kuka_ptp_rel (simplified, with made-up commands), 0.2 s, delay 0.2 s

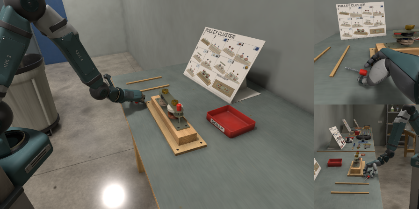R joints 37 29 133 -36 58, 506 -294 18, 69 12 -72, 17 -99 0, 22, tips 15 21 124, 15 73 125, 6 44 74. Torso joints 580. Base. Camera -321 -594 505, 84 20 -51, 19 -98 -7

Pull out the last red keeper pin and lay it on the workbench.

PTP_REL {A1 0.42, A2 -4.82, A3 0.78, A4 4.09, A5 -0.54}
GRIP(21.9)
